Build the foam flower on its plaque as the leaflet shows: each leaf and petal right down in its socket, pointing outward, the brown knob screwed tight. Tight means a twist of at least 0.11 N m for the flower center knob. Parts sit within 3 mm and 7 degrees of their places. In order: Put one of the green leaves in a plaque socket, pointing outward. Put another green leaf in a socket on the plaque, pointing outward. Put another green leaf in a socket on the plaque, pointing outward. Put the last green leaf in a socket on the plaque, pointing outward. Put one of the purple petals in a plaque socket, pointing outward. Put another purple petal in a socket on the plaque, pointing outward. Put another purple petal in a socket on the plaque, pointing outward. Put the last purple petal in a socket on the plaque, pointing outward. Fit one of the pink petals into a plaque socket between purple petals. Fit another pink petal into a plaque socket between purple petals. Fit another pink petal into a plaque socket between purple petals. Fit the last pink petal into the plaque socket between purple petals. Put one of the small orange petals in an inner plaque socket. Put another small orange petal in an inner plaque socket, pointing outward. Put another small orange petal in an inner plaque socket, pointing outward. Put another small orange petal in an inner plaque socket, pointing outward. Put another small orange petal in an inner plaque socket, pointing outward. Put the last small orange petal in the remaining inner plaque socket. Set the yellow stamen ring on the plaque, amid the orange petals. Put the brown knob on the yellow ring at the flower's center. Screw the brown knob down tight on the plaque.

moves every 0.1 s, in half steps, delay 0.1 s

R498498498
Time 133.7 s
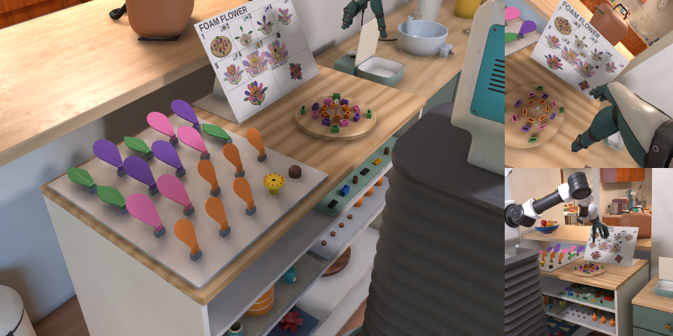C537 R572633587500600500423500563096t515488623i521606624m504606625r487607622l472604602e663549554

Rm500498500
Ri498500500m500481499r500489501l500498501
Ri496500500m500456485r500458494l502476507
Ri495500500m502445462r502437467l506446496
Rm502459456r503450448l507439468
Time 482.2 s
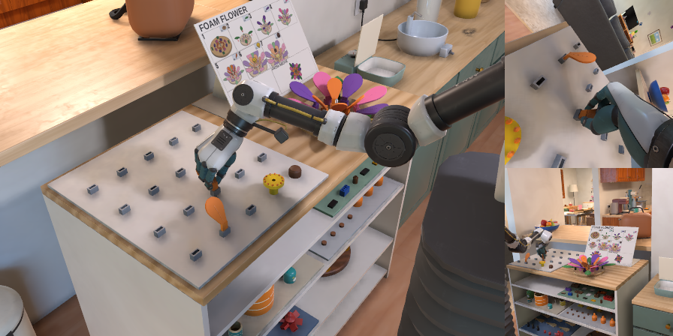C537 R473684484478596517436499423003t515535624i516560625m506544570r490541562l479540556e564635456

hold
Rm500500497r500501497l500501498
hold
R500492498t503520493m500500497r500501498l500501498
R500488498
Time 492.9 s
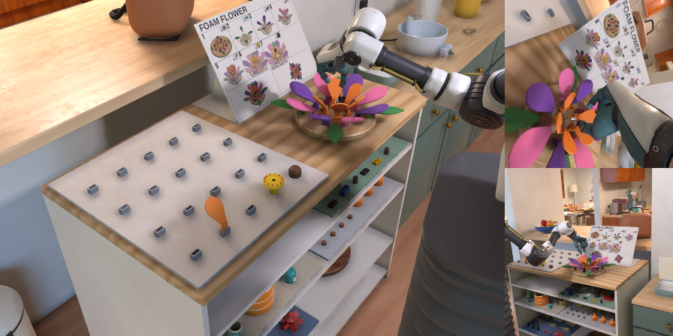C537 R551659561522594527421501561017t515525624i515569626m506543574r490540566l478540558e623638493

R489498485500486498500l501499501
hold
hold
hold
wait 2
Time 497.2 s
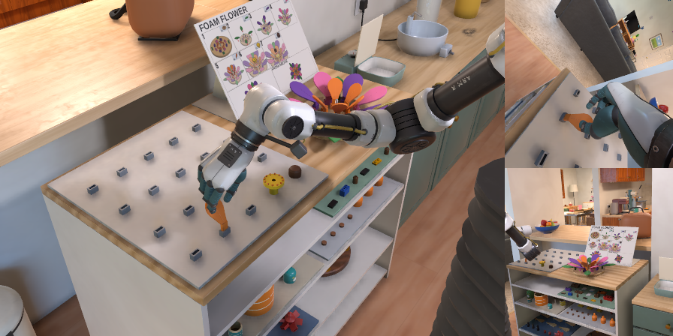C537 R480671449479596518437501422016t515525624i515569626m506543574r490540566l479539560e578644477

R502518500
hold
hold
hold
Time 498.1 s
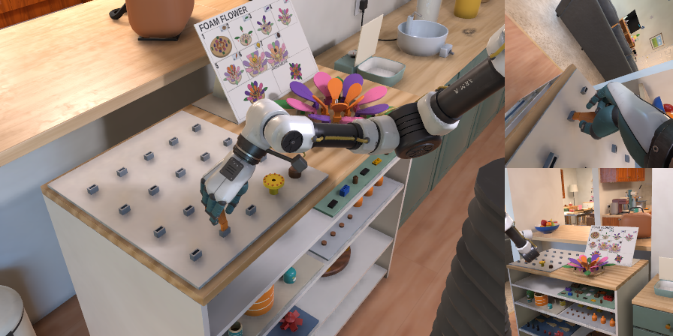C537 R480678450479596518437500422016t515525624i515569626m506543574r490540566l479539560e581645476

R502524498
R502520496
R502510496
hold
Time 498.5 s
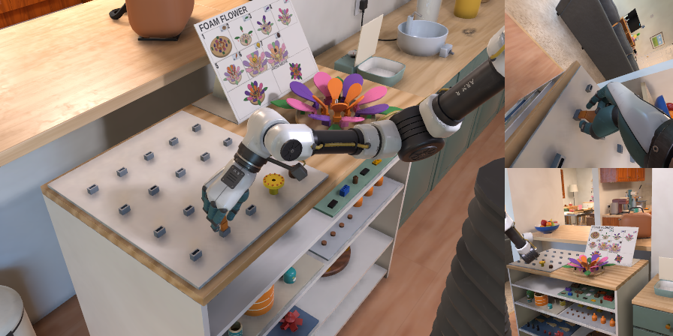C537 R481684450479596518437500423016t515525624i515569626m506543574r490540566l479539560e582646475

R502498498
Rt500505500i500494500
hold
Rt500505500i500494500
Rt500504500i501493500
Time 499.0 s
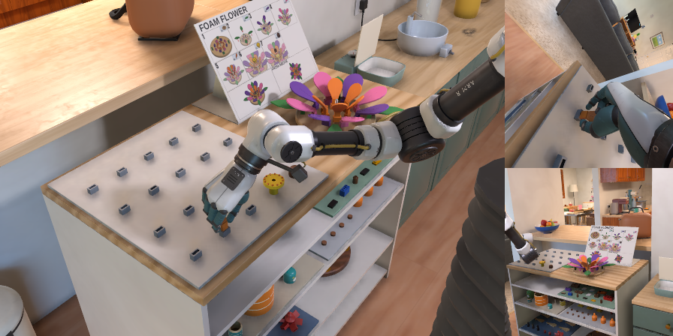C537 R481684450479596518437500423012t515528624i515566626m506543574r490540566l479539560e582647475

Rt500504500i501494500
Rt500504500i501493500
Rt500504499i500495498
Rt501511496i502488495m500500498r500500498l500500498
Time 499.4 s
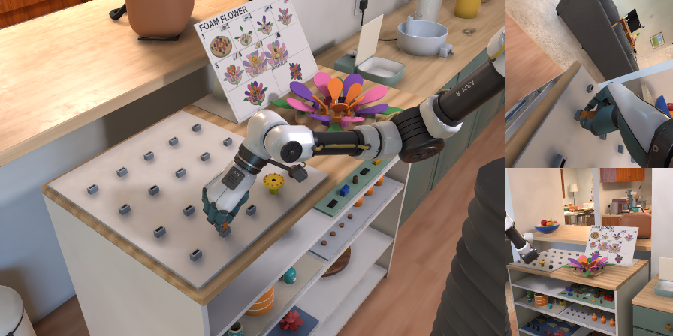C537 R481684450479596518437500423005t515532625i516560627m506543574r490540566l479539560e582647475

Rt502518493i503483492m501500497r500500497
Rt502519493i503483493l501500497
Rt502519493i503483493m500500497r500500497
Rm500500497r500500497l501501497
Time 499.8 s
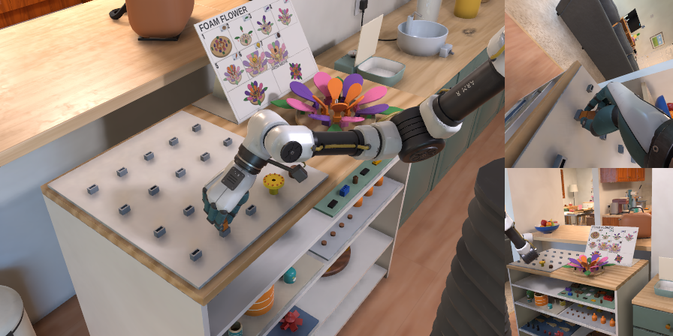C537 R481684450479596518437500423003t515533624i516558625m506543572r490540564l479539558e582647475

Rt502518494m500500497r500500497
Rm500500497r500500497l500500498
Rm500500497r500500497l500500498
hold
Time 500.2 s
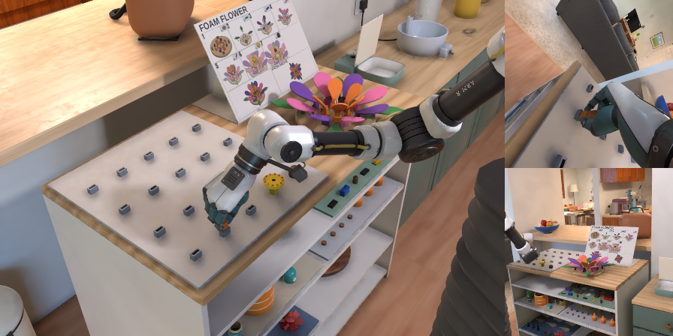C537 R481684450479596518437500423003t515533624i517558625m507544568r490540560l479540554e582647475

Rm500500497r500501498l500501498
R502494498
R502490498
R500484500m500501498r500501499l500501499
R502480498
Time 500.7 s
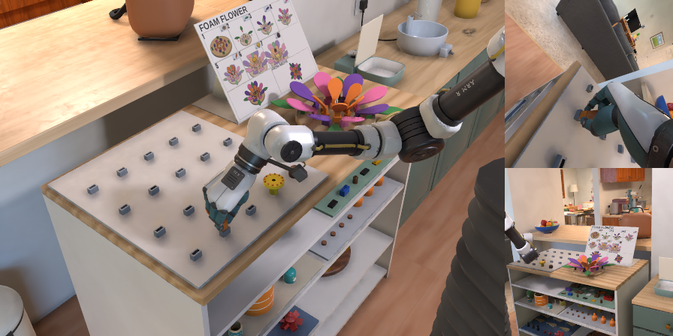C537 R481684450479596518437500423003t515533624i517558625m507544564r490541558l479541552e582647475

R502476498
R504474498r499501499
R502470498
R502468498
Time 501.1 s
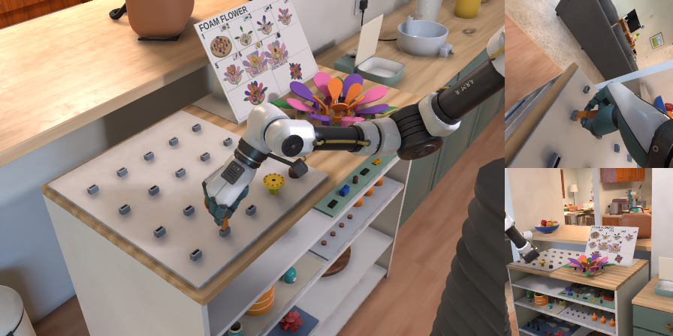C537 R481680450479596518437500423004t515533624i517558625m507545563r490542557l478541551e581646476

R502460498
R502452502
R500442504502496500500
R495432514506490499500
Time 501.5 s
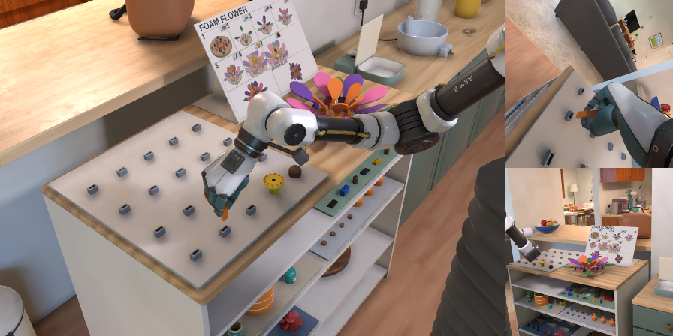C537 R481673450479596518437500423004t515533624i517558625m507545563r490542556l478542551e580644479

R490426523512484497500
R485428533514478495500
R485436539515472493500
R484448543513472493500
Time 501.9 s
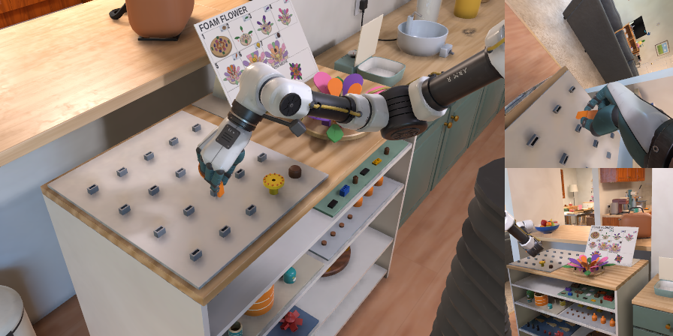C537 R479660454478595522445507417004t515533624i517558625m507545563r490542556l478542551e573637483

R487458539511474493500
R489468533508478495500t503518494r500501499
R492474527506480497500
R496482520502486498500
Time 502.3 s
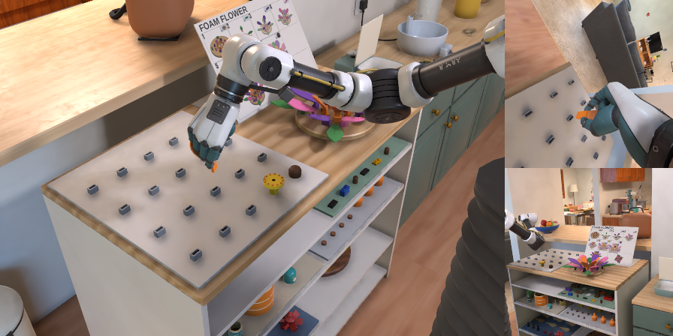C537 R476652462478594525460515410004t515533624i517558625m507545563r490542556l478542551e566629485

R499488510
hold
hold
hold
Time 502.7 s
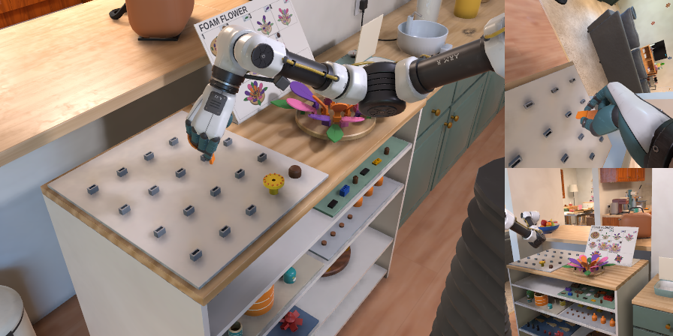C537 R475649465477594525467517407004t515533624i517558625m507545563r490543556l478542551e564627486

hold
hold
R502498498502500500500
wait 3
B499499499
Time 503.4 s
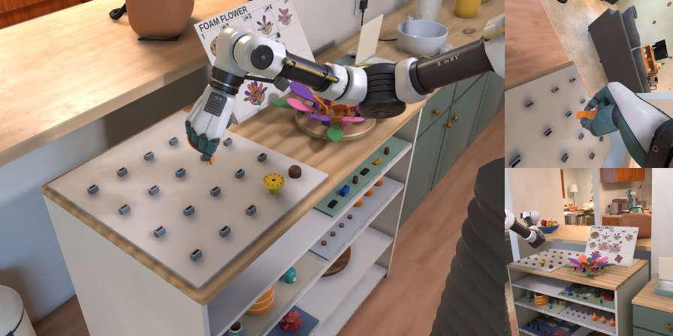C537 R475650465477594526467517407004t515533624i517558625m507545563r490543556l478542551e564627486

B496497497
B491493494
R506496502 B486489491
B481485488
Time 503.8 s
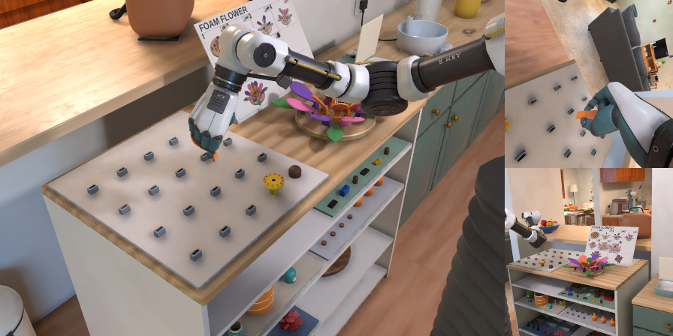C537 R476650468478594526466518408004t515533624i517558625m507545563r490543556l478542551e566627489

B477482486
B474479483
Rt504519494i502483494 B471477481
B468475479
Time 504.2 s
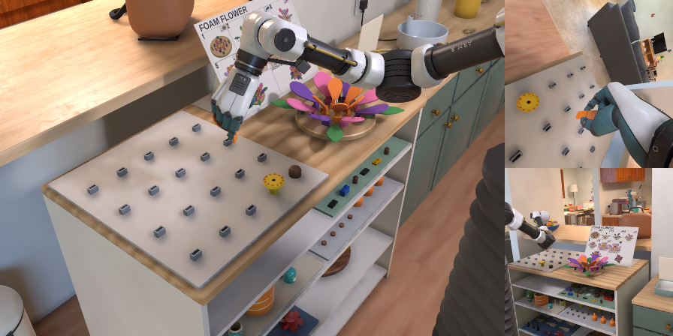C537 R486650486479594527462517409004t515533624i517558625m507545563r490543556l478542551e576627502

B465473478
Rt501517494i503481493 B464472476
B463471476
B462471476
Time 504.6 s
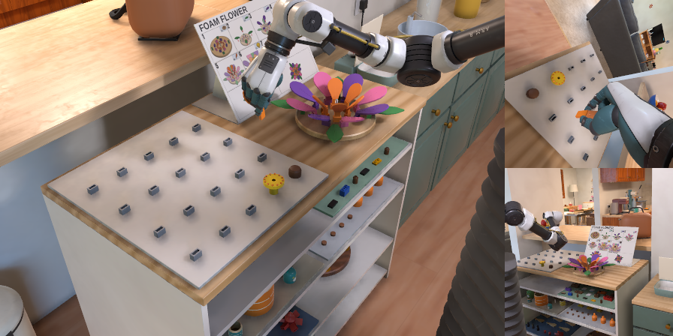C537 R504650514481594528456517412003t518534624i515559626m507545563r490543556l478542551e593627521

B463471476
B465472477
B466474478
B468476479
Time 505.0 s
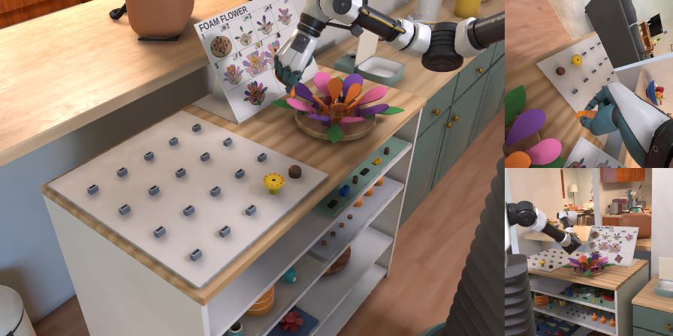C537 R523650540483594529450517415003t517534624i515559626m507545563r490543556l478542551e612627540

B472478481
B476480484
B479483487
Rt499516494 B483487489
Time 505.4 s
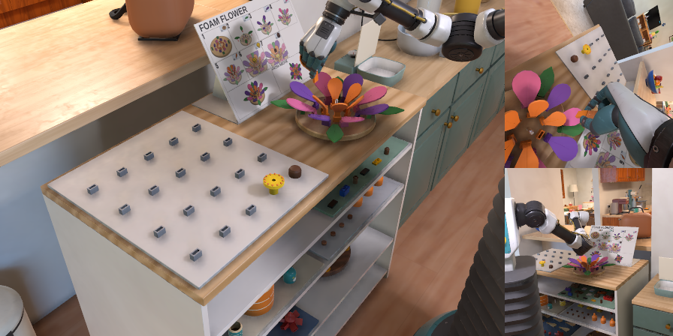C537 R539649559484594530445517418003t517534624i515559626m507545563r490543556l478542551e628627555

B488491492
B493494495
hold
hold
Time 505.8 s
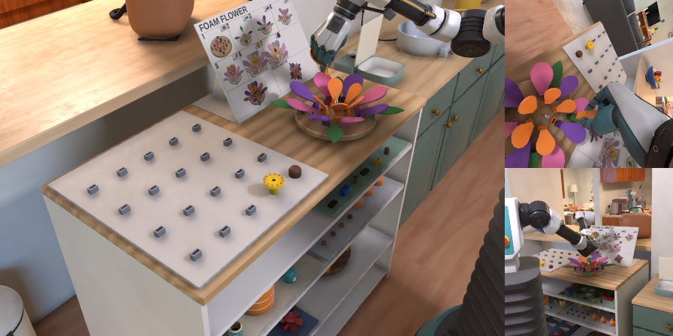C537 R545649566485594531443517419003t515534624i516559626m507545563r490543556l478542551e636627561

R498498500
R503496512496498496500
R510496527491498493500
R513506539485496491500
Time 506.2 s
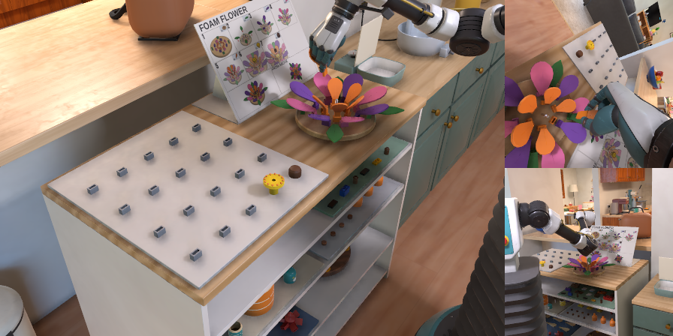C537 R545650567487595529444517419003t515534624i516559626m507545563r490543556l478542551e636626562

R511522541481496490500
R507548533483498493500
R504568522486498495500
R505576512492500497500
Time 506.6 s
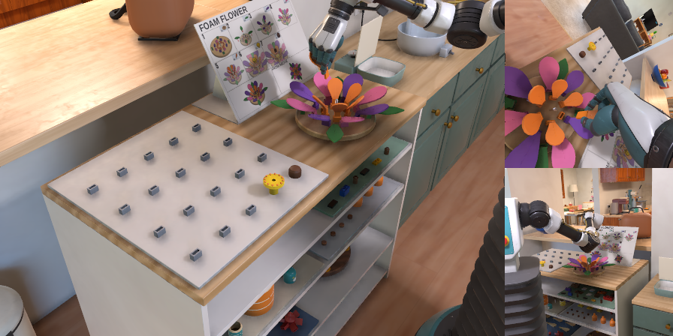C537 R546657574492598517447510416003t515534624i516559626m507545563r490543556l478542551e635622564

R503572506496500500500
R504560502
R502548500500500500500
R502534498
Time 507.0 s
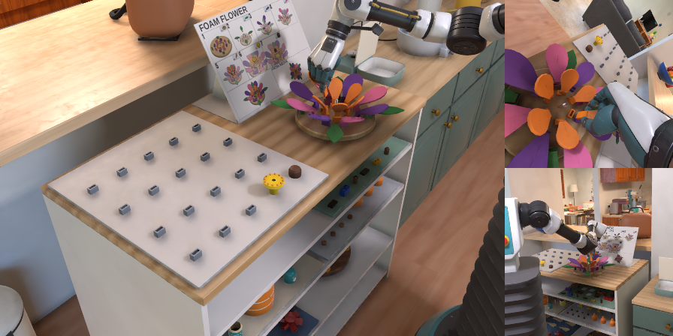C537 R547670576493599514447508416003t515534624i516559626m507545563r490543556l478542551e634625561

R502524496
R502510496
hold
hold
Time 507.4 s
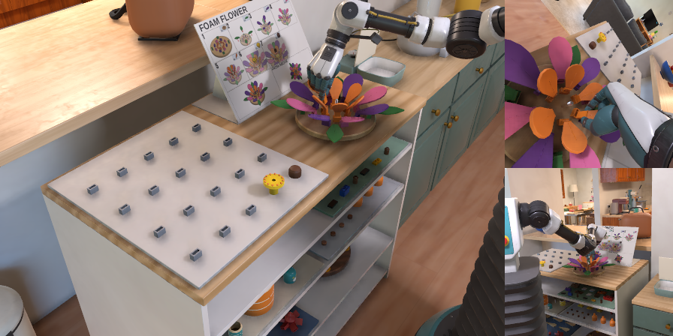C537 R547676575493599514447508416003t515534624i516559626m507545563r490543556l478542551e633627559

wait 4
R504494498
hold
hold
hold
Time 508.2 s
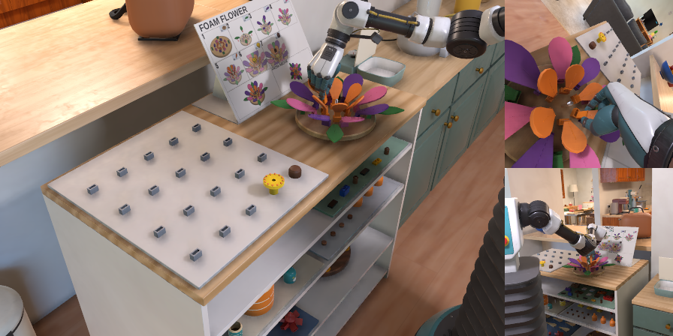C537 R547676575493599514447508416003t515534624i516559626m507545563r490543556l478542551e633627559

R500494496494498500500
R499494494490494499500
hold
R502496496496498500500
hold
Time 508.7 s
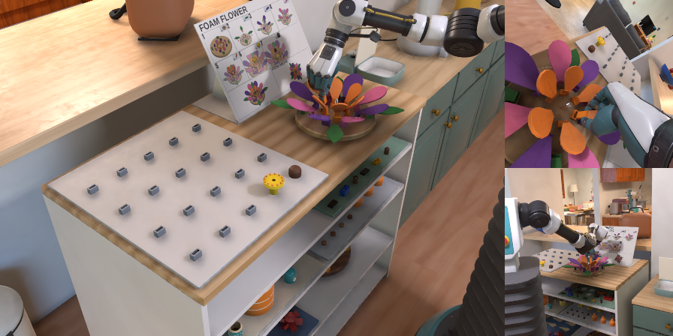C537 R546676575493599510449505414003t515534624i516559626m507545563r490543556l478542551e631625559

hold
hold
R502502496500500502500
R502506494
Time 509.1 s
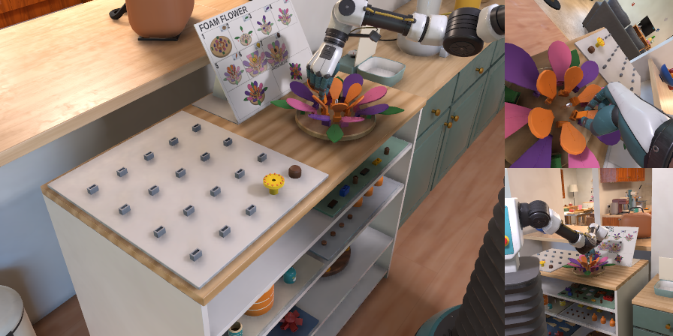C537 R546675575493599509449504414003t515534624i516559626m507545563r490543556l478542551e631625559

R502506494
R502502496
R502500498
R502500498500500502500
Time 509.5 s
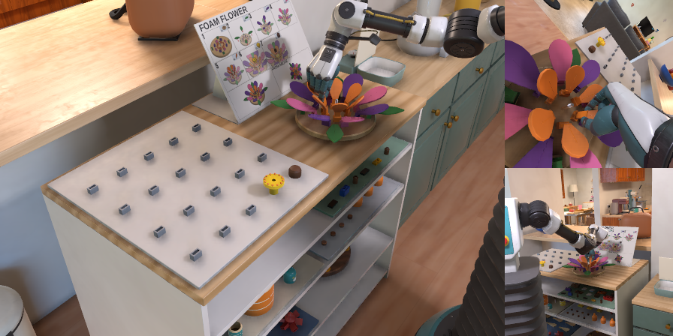C537 R546677574492599508449503414003t515534624i516559626m507545563r490543556l478542551e631626558

R502500498501500506500
R504498496501500512500
R508498497502502518500
R512500497502502524500
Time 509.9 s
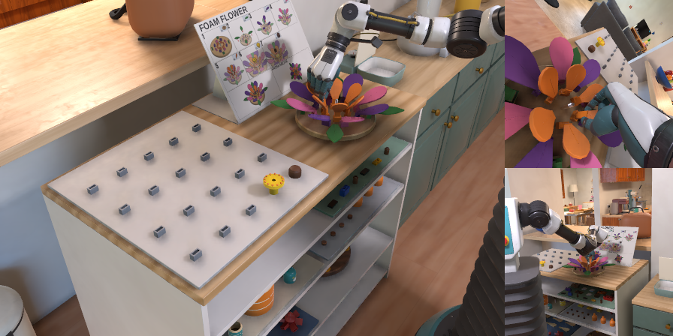C537 R546678574487599509449501414003t515534624i516559626m507545563r490543556l478542551e634627560

R516502497502502526500
R516500495502500526500
hold
R504498496501500508500t503517494i503481492
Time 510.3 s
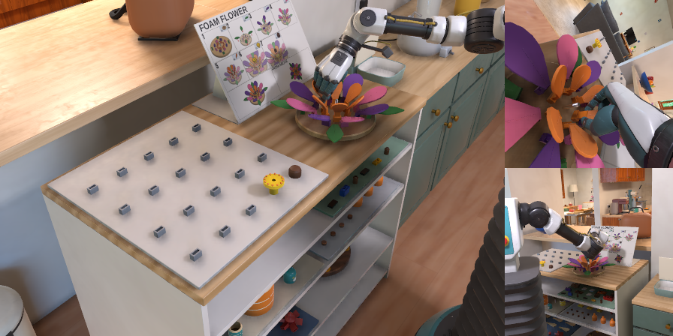C537 R548679574471595511449494414003t514534624i516559626m507545563r490543556l478542551e647628566

R500496498500500502500
hold
hold
hold
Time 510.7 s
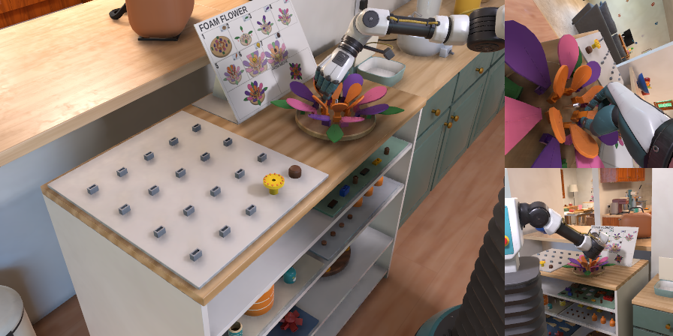C537 R548679574469595511449493414004t515533624i516558625m507545563r490543556l478542551e649627568

R500502498498502496500
R498508498499502492500
R498510496
R498510498500500496500
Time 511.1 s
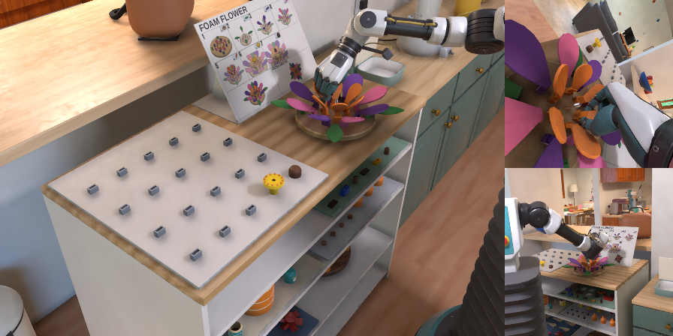C537 R548680574472595510448494415004t515533624i516558625m507545563r490543556l478542551e647628566

R500508498
R500504498
R502502498
hold
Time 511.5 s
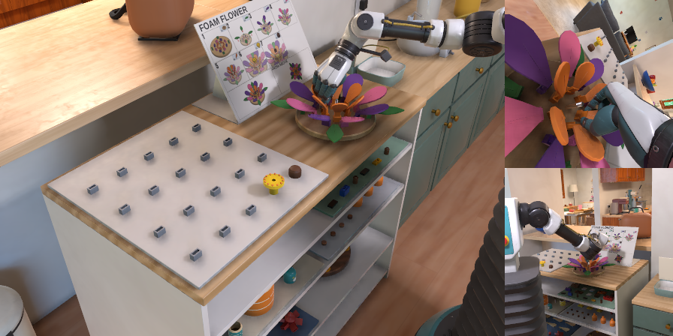C537 R547682574474596510448495415004t515533624i516558625m507545563r490543556l478542551e645629565

hold
R502498498
Rt502513496i503486495
Rt501505499i501495499
R502496496t500499500i500501500
Rt500497500i499503500
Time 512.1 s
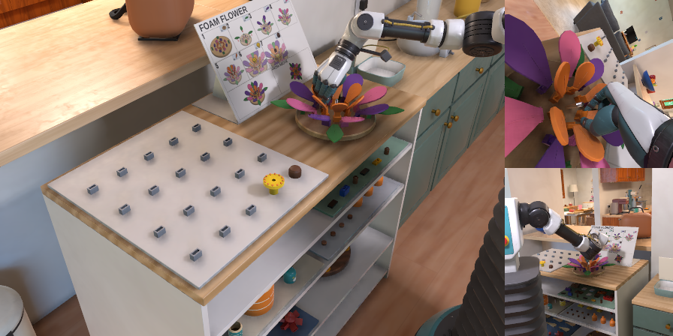C537 R548682574474596510448495415004t515533624i516559626m507545563r490543556l478542551e645629565

R502498498t500496500i499504500
Ri499504500
Rt500495500
Ri499505500
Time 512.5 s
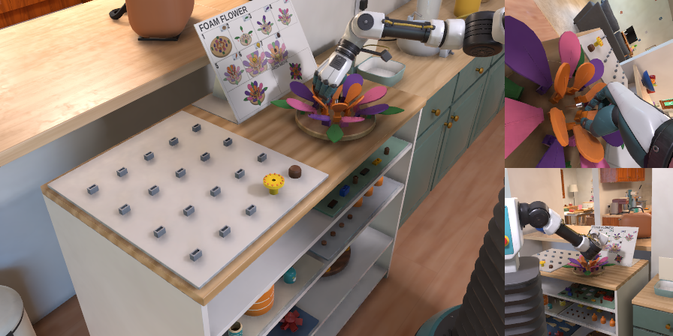C537 R548682574474596510448495415006t514532624i516560625m507545563r490543556l478542551e645629565

Rt501494500i499506500
Rt501493500
R502496498t501492501i499507501
R506484497t500491501i498508501
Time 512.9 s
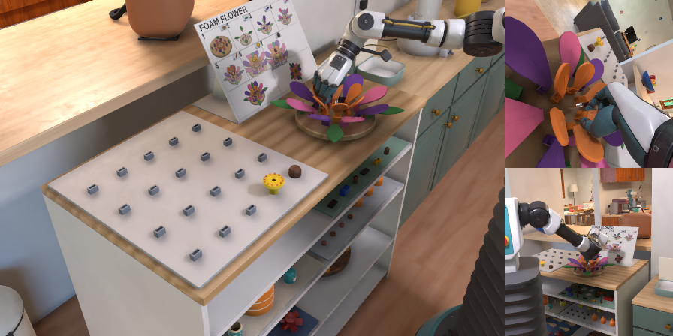C537 R548681574474596510448495415005t515532623i516560624m507545563r490543556l478542551e645629565

R511466493t500485501i498516501m500500502r500499502l500499501
R511446485t500472500i499529500m500497504r500497503l501497503
R508432473498500498500t500469499i500526499m500499507r500498506l501498505
R498426450494500496500t501471498i501524498m500500506r500499504
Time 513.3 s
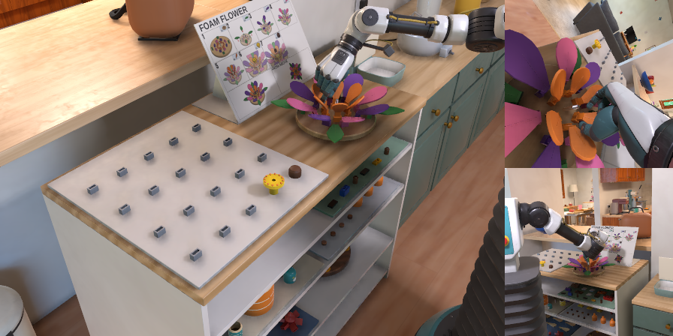C537 R549676573474596511448495415023t515520624i514573625m507544565r490541557l478540552e649627568

R486426429491502493500t502478497i502517498m500501506r500500506l500500505
R470440405487506493500t500502500m500500505r500500505l500500504
R453452394485512491500t499513502i500495501r500501503
R441466387483516489500t499515502i499489502r500500502
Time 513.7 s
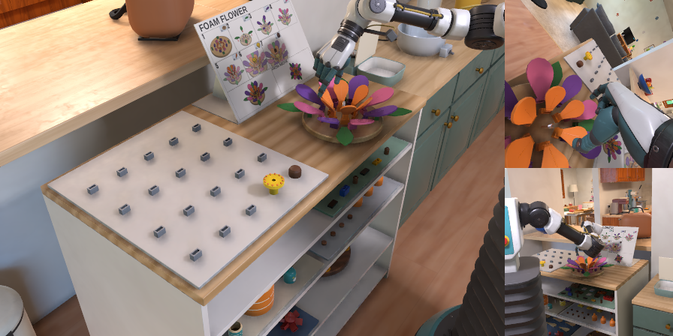C537 R547664563477597507447493416063t516492622i516596623m507543572r490540563l479539557e646627567

R437476388483520487500t500509501
R437484390483524485500i500494501
R439486391485526485500
R437488386489530485500
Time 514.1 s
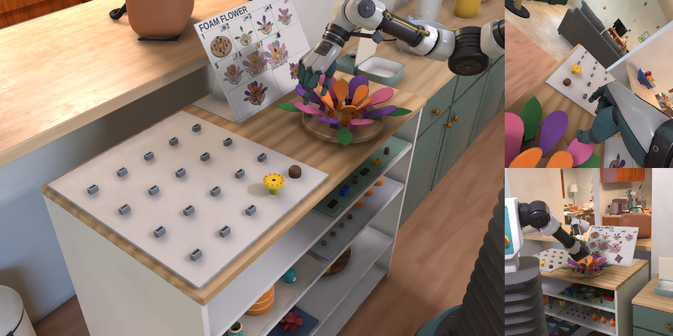C537 R535658538487599496434488426042t515508624i515586625m507543574r490540566l479539559e630635548

R437492384491532485500
R437500384495532486500
R441508387499532486500
R443514387503532488500
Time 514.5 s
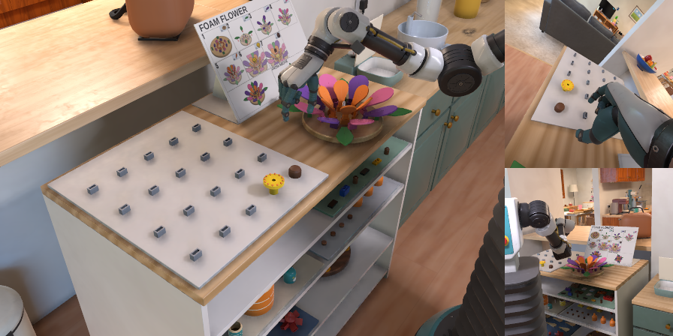C537 R522658515497599491419492442041t515508624i515585625m507543574r490540566l479539559e617635524

R447516389509532493500
R454526402512526499500
R463536417514520501500
R475548442512512503500
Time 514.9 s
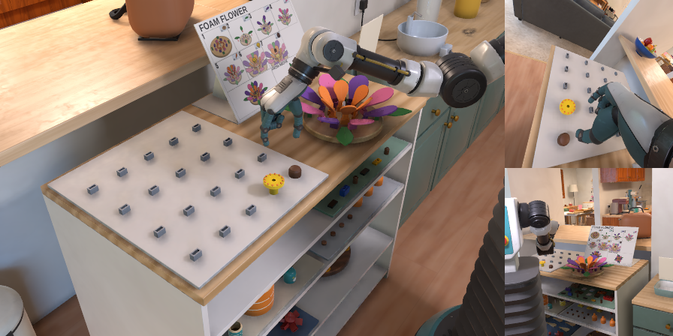C537 R511662494502600494409499460041t515508624i515585625m507543574r490540566l479539559e609629501

R487554465508508505500
R497550488
R502540498
R502520500
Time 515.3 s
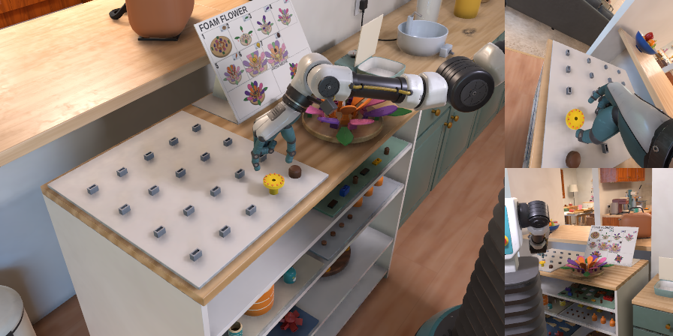C537 R507672485500600500406500465041t515508624i515585625m507543574r490540566l479539559e609627494

hold
hold
hold
hold
R502508498502498500500
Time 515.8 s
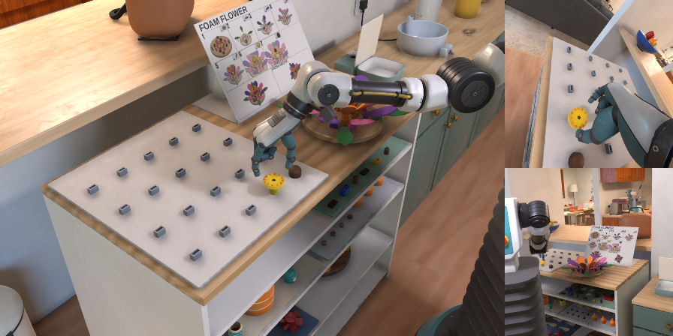C537 R507675485500600500406500466041t515508624i515585625m507543574r490540566l479539559e609628494

R502520498
R502528498
R502528498
R502524498
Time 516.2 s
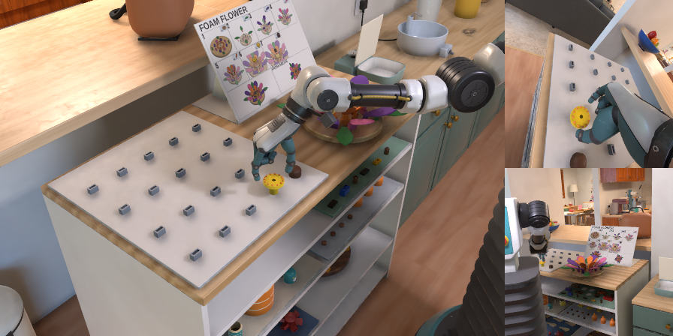C537 R507679485500600500406500465041t515508624i515585625m507543574r490540566l479539559e609628494

R500516498
R500508498
R502504498
hold
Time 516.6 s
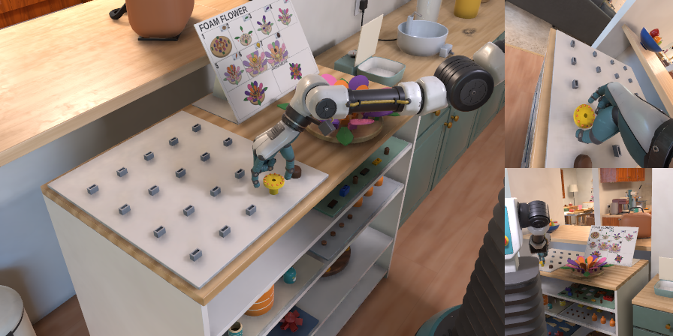C537 R507683485500600500406500465041t515508624i515585625m507543574r490540566l479539559e608627494

hold
hold
Rt500504500i500495500
hold
Rt500504500i500495500
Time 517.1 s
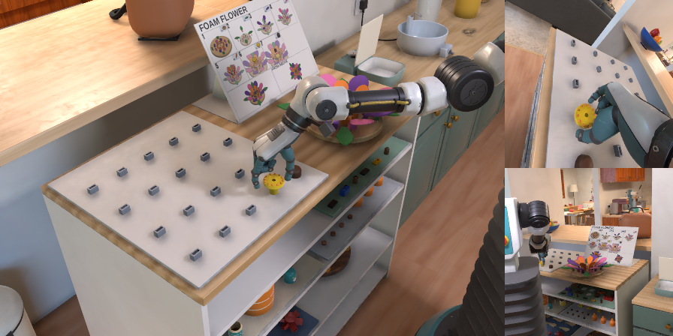C537 R507683485500600500406500465041t515508624i515585625m507543574r490540566l479539559e608627494

Rt500504500i500495500
Ri500495500
Rt500504500i500495500
Rt500499500i500495500
